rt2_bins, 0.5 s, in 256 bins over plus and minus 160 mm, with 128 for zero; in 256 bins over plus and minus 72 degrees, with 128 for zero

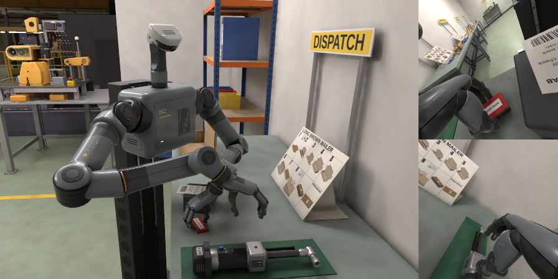R 511 -90 1022, 14 9 -98, 82 54 17, 57, tips 17 11 124, 27 84 125, 6 84 125, -16 84 121. L 280 -53 869, 0 -1 -100, 50 86 -1, 40, tips 17 -15 124, 26 -72 125, 6 -73 124, -15 -72 121. Base. Camera 898 -812 1522, -57 76 -31, 80 60 1

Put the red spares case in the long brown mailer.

0 128 128 128 128 128 128 60 128 119 128 129 136 128 128 136 128 127 136 128 128 128 142 128 128 128 187 128 127 128 128 130 128 128 130 128 128 128 128 128 128 128
